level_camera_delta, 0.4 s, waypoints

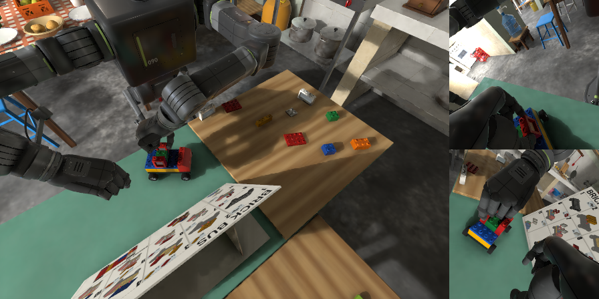R -275 479 209, 0 100 0, 100 0 6, 28, tips 14 17 124, 15 76 125, 6 44 74, -10 40 66, -22 39 60. L -187 501 341, 1 100 -1, 100 -1 -1, 15, tips 15 -25 124, 15 -66 125, 7 -45 63, -10 -43 56, -22 -42 51. Base. Camera 592, 0 84 55, 100 1 0

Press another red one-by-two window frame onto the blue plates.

R500500499500500500499t500499500m500500499r500500500l501500499 L500501500500500500485t501479494i503521493m500500501r500500500l501501500 B500500500
